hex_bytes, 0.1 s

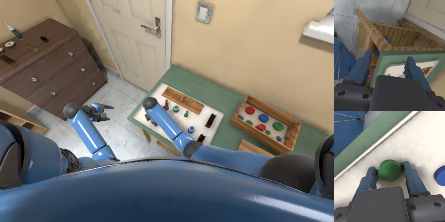R -85 798 335, 0 100 0, -50 0 87, 54. L -360 719 354, 30 87 38, 36 -48 80, 66. Base. Camera 817, 0 89 46, 100 0 0

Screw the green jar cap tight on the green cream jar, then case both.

800800800800800800DA98008008008008008004D6800800800
